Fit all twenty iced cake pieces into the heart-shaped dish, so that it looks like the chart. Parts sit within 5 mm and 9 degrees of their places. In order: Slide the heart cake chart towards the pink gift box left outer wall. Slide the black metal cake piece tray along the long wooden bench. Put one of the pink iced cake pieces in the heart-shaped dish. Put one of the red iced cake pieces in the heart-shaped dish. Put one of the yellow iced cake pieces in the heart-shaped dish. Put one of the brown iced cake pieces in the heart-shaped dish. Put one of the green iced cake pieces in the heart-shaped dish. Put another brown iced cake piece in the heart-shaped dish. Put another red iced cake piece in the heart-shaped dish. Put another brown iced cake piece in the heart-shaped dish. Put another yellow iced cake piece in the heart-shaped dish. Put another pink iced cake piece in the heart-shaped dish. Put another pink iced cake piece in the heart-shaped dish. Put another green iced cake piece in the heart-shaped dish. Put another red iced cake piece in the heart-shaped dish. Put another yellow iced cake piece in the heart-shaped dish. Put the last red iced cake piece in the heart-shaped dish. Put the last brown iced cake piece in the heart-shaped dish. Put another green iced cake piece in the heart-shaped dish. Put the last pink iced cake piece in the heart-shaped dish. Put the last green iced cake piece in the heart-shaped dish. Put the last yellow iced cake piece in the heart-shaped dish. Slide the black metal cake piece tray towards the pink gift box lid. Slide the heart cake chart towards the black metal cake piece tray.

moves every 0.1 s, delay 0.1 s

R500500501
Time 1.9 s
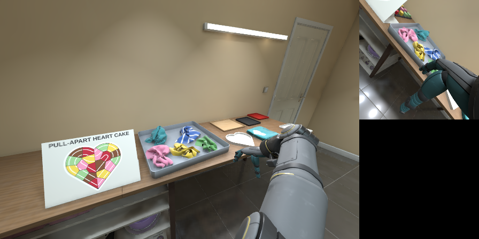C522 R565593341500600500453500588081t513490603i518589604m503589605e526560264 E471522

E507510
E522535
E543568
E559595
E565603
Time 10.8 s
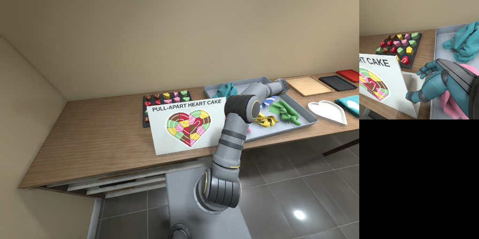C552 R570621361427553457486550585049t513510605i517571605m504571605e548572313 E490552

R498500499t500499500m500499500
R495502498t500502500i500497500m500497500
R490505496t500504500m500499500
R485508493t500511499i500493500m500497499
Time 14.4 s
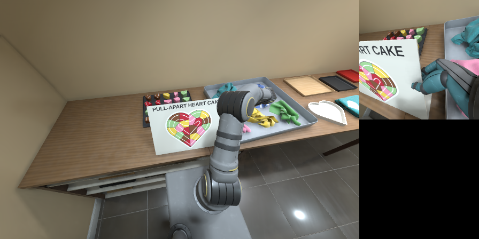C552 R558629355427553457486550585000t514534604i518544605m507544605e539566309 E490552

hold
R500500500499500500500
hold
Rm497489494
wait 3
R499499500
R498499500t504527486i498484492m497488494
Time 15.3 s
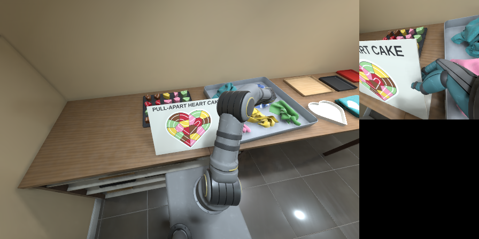C552 R558629355427553457486551585000t514534604i519544605m507544605e539566309 E490552

R496499499
R495499499
R493500499m502490495
R492500499
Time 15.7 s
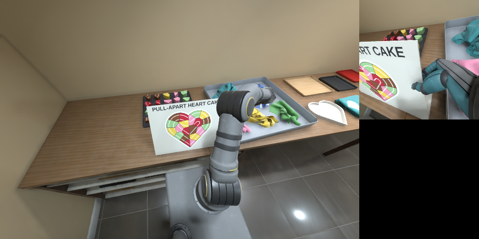C552 R557629355427553457486551585000t512534604i516544605m501544605e538565309 E490552

R491500499
R491499498
R492499498
R492499498t505527485m500489494
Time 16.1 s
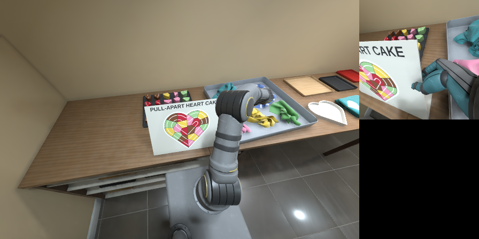C552 R555629354427553457486551585000t513534604i516544605m504544605e537564308 E490552

R492499499501500500500
R492499499
R493499499
R494499499
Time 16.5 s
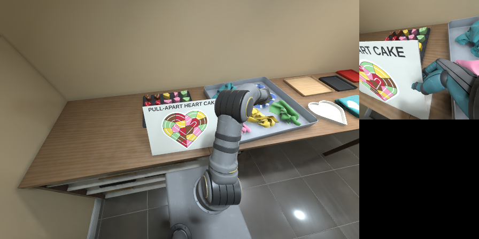C552 R552629354427553457486550586000t512534604i516544605m501544605e536563307 E490552

hold
R497500500
hold
R499500500
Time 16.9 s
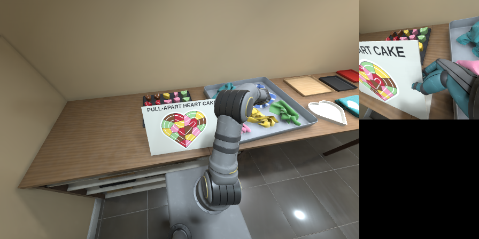C552 R551629354427553457486550586000t512534604i516544605m501544605e535562306 E490552

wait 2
R498499500
R496500500
R490500499
R485500498
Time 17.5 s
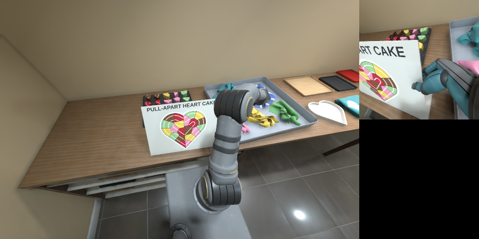C552 R551629354427553457486550586000t512534604i516544605m501544605e535562306 E490552

R479499496
R476499495e487491489
R474499495t504527486m503489493
R473499495
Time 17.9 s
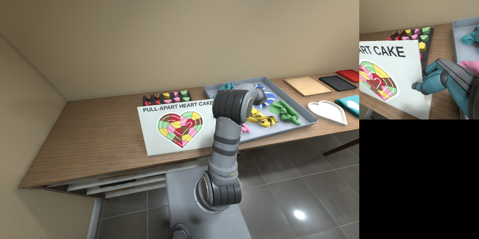C552 R545629353427553457486550586000t512534604i516544605m501544605e532559303 E490552

R473500496
R473499496
R473499495
R473499495i500485492m498488493
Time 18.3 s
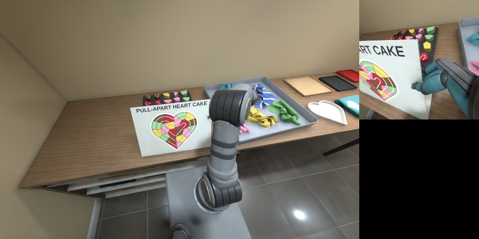C552 R537629351427553457486550586000t513534604i516544605m507544605e529556299 E490552

R473500495499501500500
R473500496
R473500496
R473499496500500500500t505527486m503489494
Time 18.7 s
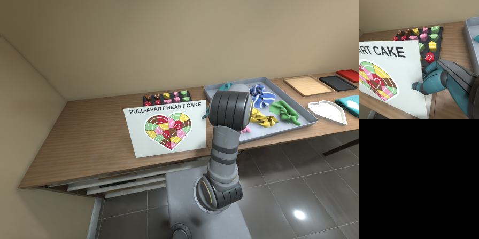C552 R529629350427553457486550585000t512534604i517544604m501544605e527554294 E490552

R473499495
R473499495
R474500495
R474500495m499488493
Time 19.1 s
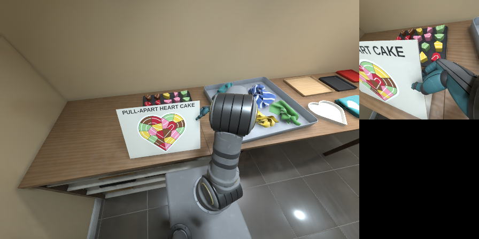C552 R520629349427553457487550585000t513534604i517544604m505544605e526551289 E490552

R476499496
R478499496
R483499497
R488500498
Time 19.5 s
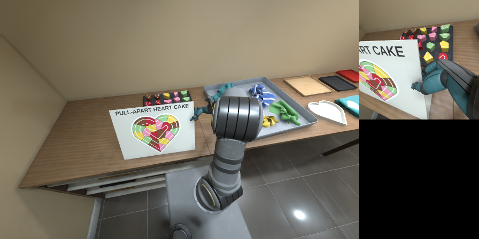C552 R513629347427553457486550585000t513534604i517544604m506544605e526550285 E490552

R493499499i500486493m498487493
hold
hold
Ri501485493
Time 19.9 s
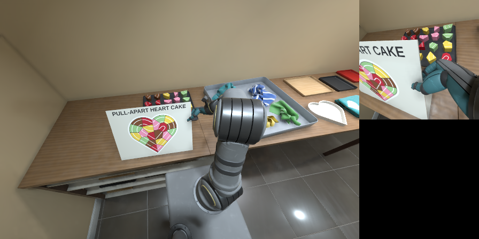C552 R509629347427553457486550585000t512534604i515544604m505544605e526549283 E490552

R500500501
hold
Ri498487493
R497500500
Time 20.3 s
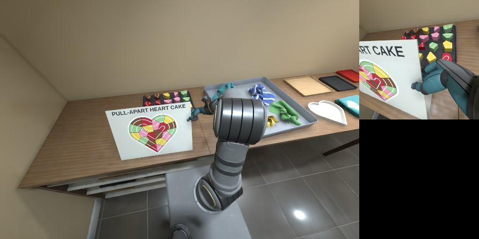C552 R509629347427553457486550585000t513534604i519543605m504543605e526549283 E490552

R494500499
R487499498
R480499497
R472499495
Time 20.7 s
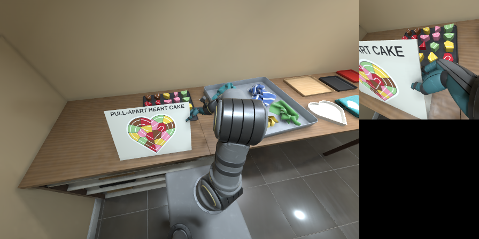C552 R507629347427553457487550585000t513534604i520543604m504543605e526549282 E490552

R467500494
R464500494
R463500494
R462499494
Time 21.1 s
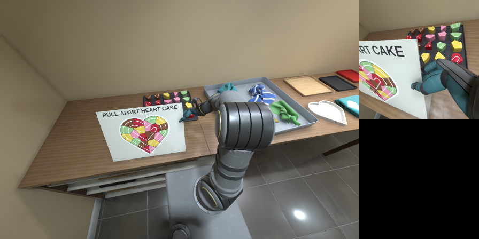C552 R497629345427553457487550585000t513534604i520543604m504543605e526548279 E490552

R462499493
R462499493
R463500493t505528485i496488494m500487492
R463500493
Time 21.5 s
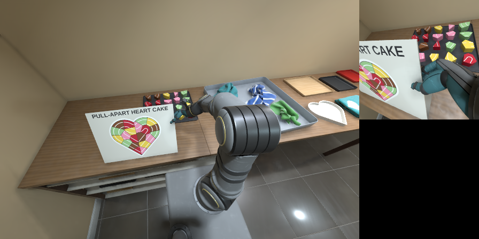C552 R485629343427553457487550585000t513534604i520543604m504543605e526547276 E490552

R463500493i499486493
R462499493
R463499494
R462499494
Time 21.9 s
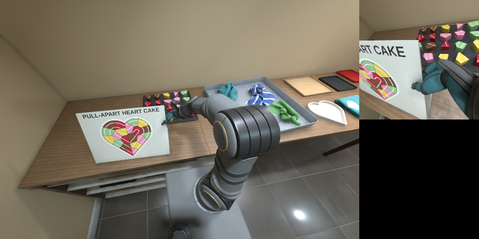C552 R474629341427553457486550585000t513534604i515544604m504543605e525547275 E490552

R462500494
R462500494
R462500494
R462500494
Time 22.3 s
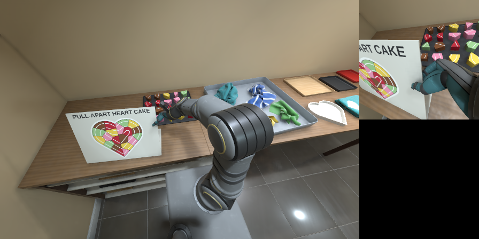C552 R462629339427553457486550585000t513534604i515544604m504543605e523547276 E490552

R462500494
R462500494
R462499494e483503501
R462499494t504527486
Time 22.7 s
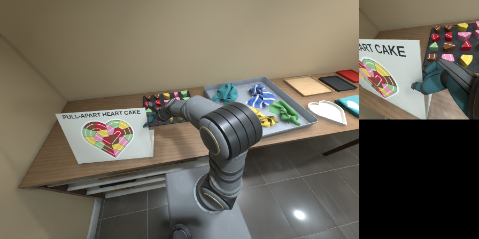C552 R450629337427553457486550585000t513534604i515544604m504543605e519548277 E490552

R462499493
R463499493
R463499493
R463499494
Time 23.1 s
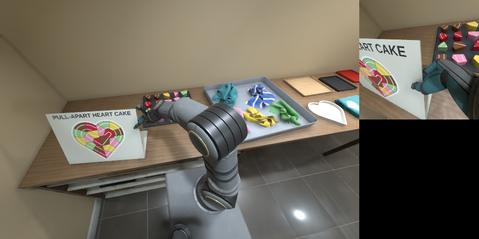C552 R439629335427553457486550585000t513534604i515544604m504543605e514549277 E490552

R463499494
R463499494
R464499494
R466499494
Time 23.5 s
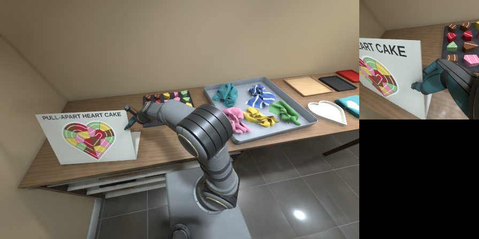C552 R427629334427553457486550585000t513534604i515544604m504543605e508551278 E490552

R469499495
R476500496
R483499498
hold
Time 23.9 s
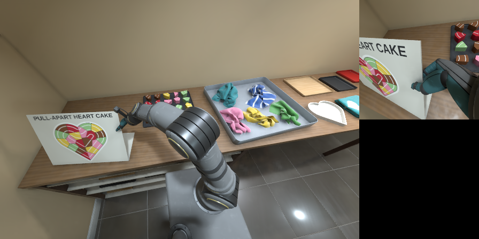C552 R418629332427553457487550585000t513534604i515544604m504543605e503554279 E490552

hold
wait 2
Rt503527486m501487492
R501500500
Rt501515494i501492497m501493496
